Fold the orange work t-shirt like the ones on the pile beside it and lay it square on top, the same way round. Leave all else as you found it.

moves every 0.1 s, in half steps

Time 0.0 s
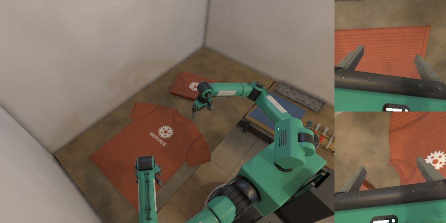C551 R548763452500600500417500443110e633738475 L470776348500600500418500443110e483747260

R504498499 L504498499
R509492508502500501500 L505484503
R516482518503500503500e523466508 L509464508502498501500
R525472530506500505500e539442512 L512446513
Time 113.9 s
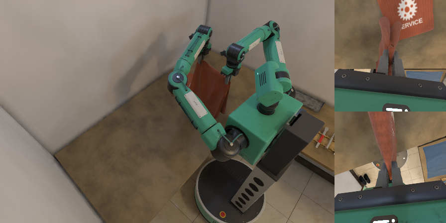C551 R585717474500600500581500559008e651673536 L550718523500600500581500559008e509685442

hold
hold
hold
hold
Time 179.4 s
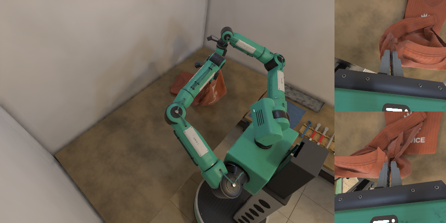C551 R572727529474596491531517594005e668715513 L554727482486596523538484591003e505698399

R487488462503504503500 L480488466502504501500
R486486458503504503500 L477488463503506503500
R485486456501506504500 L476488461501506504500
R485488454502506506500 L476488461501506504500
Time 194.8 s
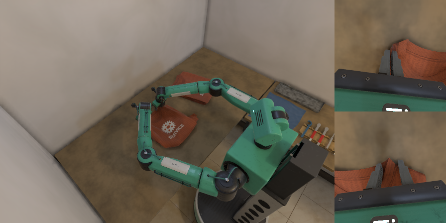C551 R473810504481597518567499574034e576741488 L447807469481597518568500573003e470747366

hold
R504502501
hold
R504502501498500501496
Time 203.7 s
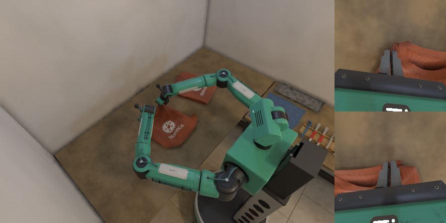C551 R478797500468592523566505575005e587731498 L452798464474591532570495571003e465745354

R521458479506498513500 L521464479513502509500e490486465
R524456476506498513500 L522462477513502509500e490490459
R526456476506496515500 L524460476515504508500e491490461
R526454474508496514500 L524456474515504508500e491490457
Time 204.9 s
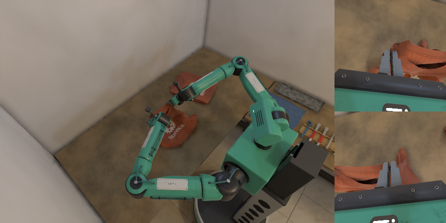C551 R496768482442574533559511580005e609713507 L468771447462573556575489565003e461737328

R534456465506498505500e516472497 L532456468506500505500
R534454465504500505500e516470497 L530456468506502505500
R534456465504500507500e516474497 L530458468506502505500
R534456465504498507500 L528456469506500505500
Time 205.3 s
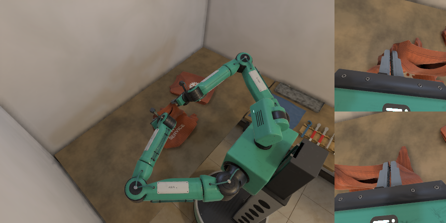C551 R503759474438570535558511581004e613707507 L474762440460569560576489564003e462734323

R534456465504498507500 L529456471506500505500
R532454466504500505500 L529456471506502505500
R530454468506500505500 L527456471506502505500
R531454470 L528456473
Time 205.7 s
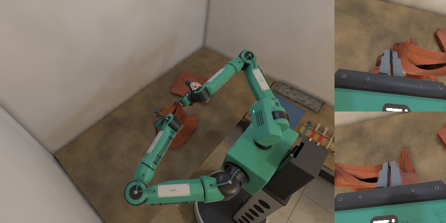C551 R510749467435566537557511581004e616702506 L480753434458565563577489563003e462731318

R529454471503500503500e512470492 L526458474
R528456473e512470490 L526458474501500502500
R528458473e510474491 L524458474
R526458474e510476491 L522460477
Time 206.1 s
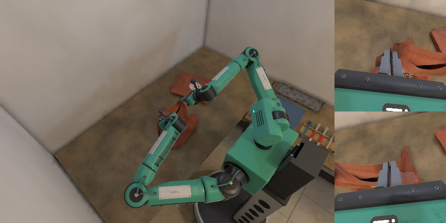C551 R515740462434565537557511581004e619695504 L485744428458565563577489563003e463727315

R524458476501500502500e510476491 L523462479
R523460479e510478491 L521462479501498502500
R521462479 L519464480
R521464479502500499500 L520466482502500501500
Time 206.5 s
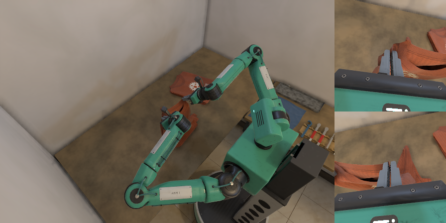C551 R520732457433564538557511582004e622690502 L489736424457564563577489563003e464722314

R520466482 L516468485
R518468484 L516470485
R516472485501500502500 L515474487
R513474488 L514476490
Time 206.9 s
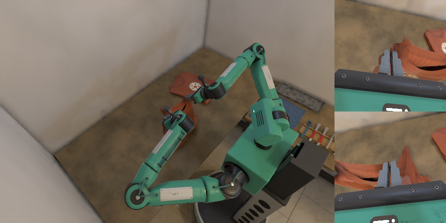C551 R523725453433563538557511582004e623686500 L492731421457563564577489563003e464719313

R508484493 L508486493
hold
L502498499
hold
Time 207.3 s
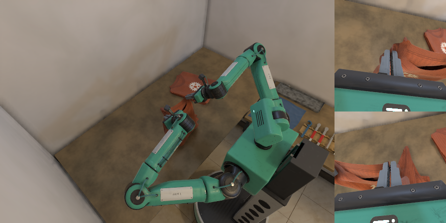C551 R523724453433563538557511582004e624685500 L493730421457564564577489563003e465718313

R504498499 L504498499501500502500
hold
R506498498
L502498499
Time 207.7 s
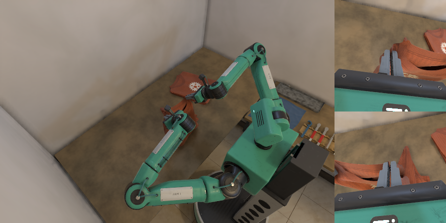C551 R524724453433563538557511582004e624685500 L493730421456563564577489563003e465718313

hold
hold
R504496499 L502496499
R504490499e502492499 L502490499e501490496
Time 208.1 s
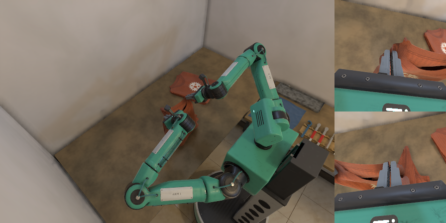C551 R524724453433563538557511582004e624685500 L493729421456563564577489563003e465718313

R504482499e502482499 L504482499e501480496
R504474499e500476500 L503474497e499476498
R504468499e498470501 L501468498e500472500
R502462501e499464502 L502460499e500464500
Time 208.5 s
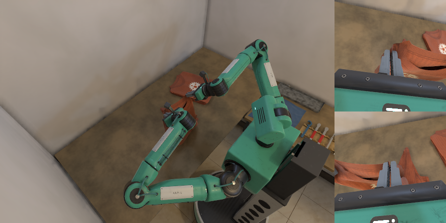C551 R524718453433563538557511582004e624680499 L493723421456563564577489563003e465713313

R502454501e501460502 L502454499e501458502
R504446499e502458499 L504446499e501456502
R504448499e500460500 L504448499e501458502
R504456499e498462501 L502454499e501460502
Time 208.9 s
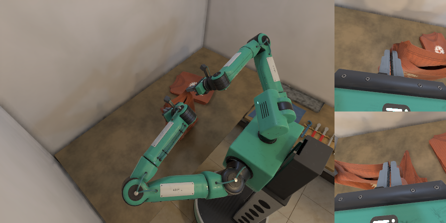C551 R524707453433563538557511582004e625670499 L493713421456563564577489563003e465703313

R502460499e499462502 L502460499e498464501
R502458499e499460502 L502458499e498462501
R504454499e500458500 L504454499e500458500
R504456499e500462500 L504456499e500460500
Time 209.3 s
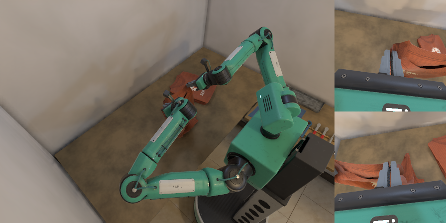C551 R524698453433563538557511582004e625661499 L493704421456563564577489563003e465694313

R504462499e499466502 L504462499e500466500
R504464499e499466502 L502464499e498466501
R502460501e499464502 L502458499e498464501
R504456501e499462502 L502456499e500462500
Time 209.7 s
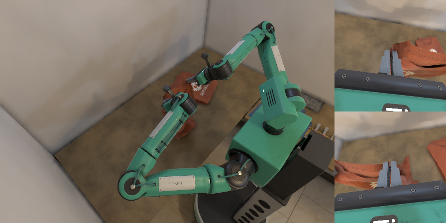C551 R524690453433563538557511582004e625653499 L493695421456563564577489563003e465686313

R504458499e499462502 L504458499e500460500
R504460499e498462501 L504460499e500462500
R504458499e498462501 L504456499e499462502
R504456499e498462501 L502456499e498462501
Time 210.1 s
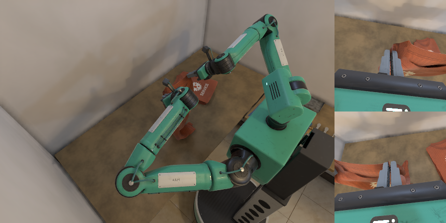C551 R524681453433563538557511582004e625644499 L493686421456563564577489563003e465677313

R504460499e498462501 L502460499e500462500
R504458499e498462501 L504458499e500462500
R504458499e499462502 L504458499e498462501
R504456499e499460502 L504458499e498462501
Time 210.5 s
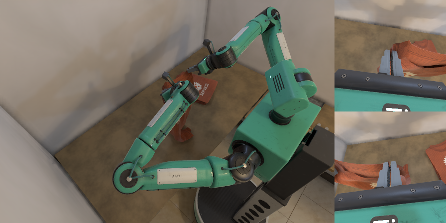C551 R524673453433563538557511582004e625635499 L493678421456563564577489563003e465668313

R502454499e498460501 L504454499e500460500
R502458499e498462501 L504456499e500462500
R504462499e499464502 L504460499e500464500
R504460501e501464502 L502460499e498464501
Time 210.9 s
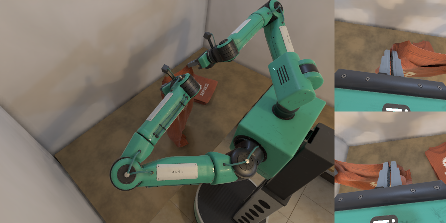C551 R524664453433563538557511582004e625627499 L493669421456563564577489563003e465659313

R504458501e501462502 L502458499e500464500
R504460499e499464502 L504460499e500464500
R504460499e499464502 L504460499e500464500
R504460499e499464502 L504460499e500464500
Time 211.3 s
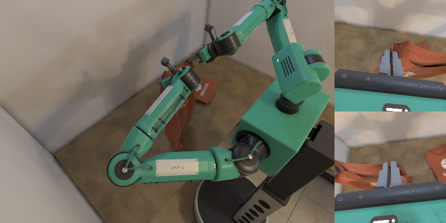C551 R524655453433563538557511582004e625618499 L493661421456563564577489563003e465651313

R504462499e499464502 L504462499e498464501
R504468499e497466503 L504468499e498466501
R504476499e497472503 L502476499e498474499
R504484501e499486502 L502484499e498486501
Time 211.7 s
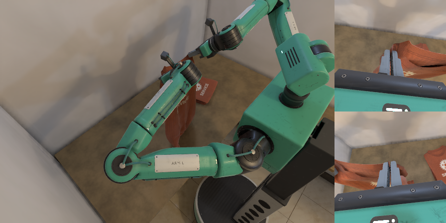C551 R524650453433563538557511582004e624611499 L493655421456563564577489563003e465643313

hold
hold
L504496499
R504496499
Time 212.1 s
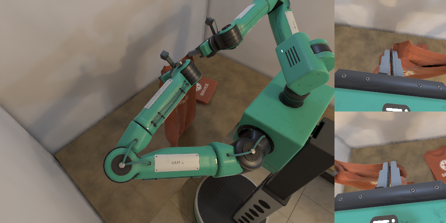C551 R524649453433563538557511582004e624610499 L493655421456563564577489563003e465643313

hold
hold
R499492502503500503500 L499492502503500503500
R492488509507500508500 L492486509506500507500
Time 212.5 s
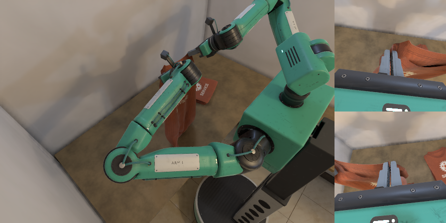C551 R523648453432562539556511582004e624610499 L492654421455561565577489563003e465643313

R487484514509500510500 L487484512509500510500
R484480517512500511500 L486482517512500513500
R482478518515500514500 L484480517515500514500
R482478516515500516500 L482478518515500514500
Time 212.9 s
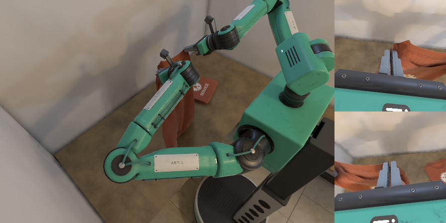C551 R518645457426551544555508583004e624610499 L488650425450551570578491562003e465644313

R482476518515500516500 L481476520515500516500
R481474520515500516500e498500499 L479474521515500516500
R479474521515500516500e496500499 L479474521516500518500
R477472521516500518500e492502500 L479472521518500518500
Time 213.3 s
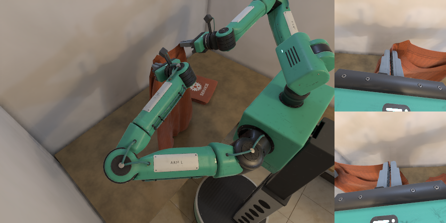C551 R513640461421536549555506584004e623610499 L483645430444536575579494561003e464646313

R477474521516500518500 L479472521518500518500
R477474521518500518500 L479472521516500518500
R479474521518500518500 L479474521516500518500
R481472520516500518500 L480474518518500518500
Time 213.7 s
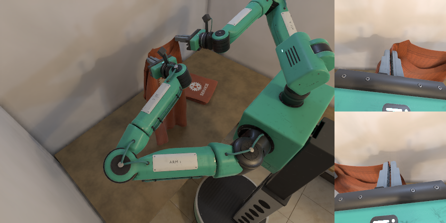C551 R507634466417519552554503584004e621611499 L477640434441519578579497561003e464648313

R483474520515500516500 L482474518517502516500
R482476518515500516500e492506500 L484476517515502514500
R484478515513500515500 L486478515513500515500
R486478515512500513500 L487480514512500513500
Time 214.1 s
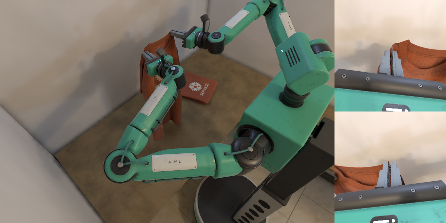C551 R503630470416505554554500584004e620612500 L473636438440505580580500560003e463651314

R489480514512500511500 L489480512512500511500
R492484509509500510500 L491484511509500510500
R497490505506500507500 L497490505506500507500
L502494501
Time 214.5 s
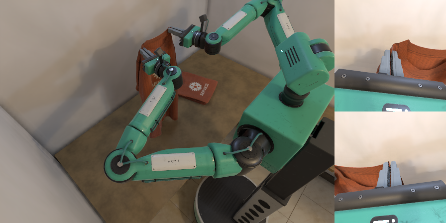C551 R500627472416497554554498584004e618614500 L470633440440497580580501560003e463653315

R504496501501500502500 L504496499
hold
hold
R504498499
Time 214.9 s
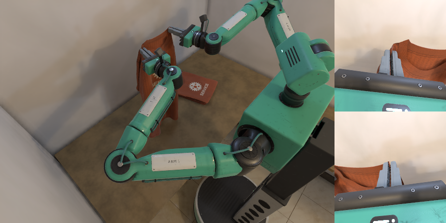C551 R500627472416496554554499584004e618614500 L470633440440497580580501560003e463653315

hold
L504498501
hold
hold
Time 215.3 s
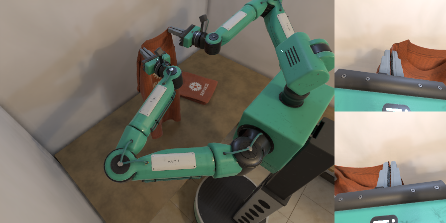C551 R500627472416496554554499584004e618614500 L470633440440497580580501560003e463653315

hold
hold
hold
hold
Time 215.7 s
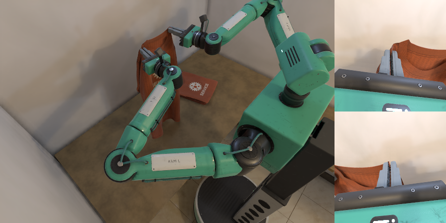C551 R500627472416496554554499584004e618614500 L471633440440497580580501560003e463653315

hold
hold
hold
hold
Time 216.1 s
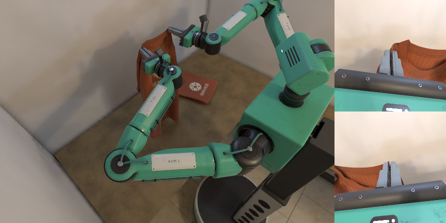C551 R500627472416496554554499584004e618614500 L471633440440497580580501560003e463653315

hold
hold
hold
hold
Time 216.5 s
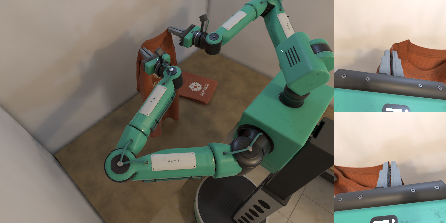C551 R500627472416496554554499584004e618614500 L471633440440497580580501560003e463653315

hold
hold
hold
hold
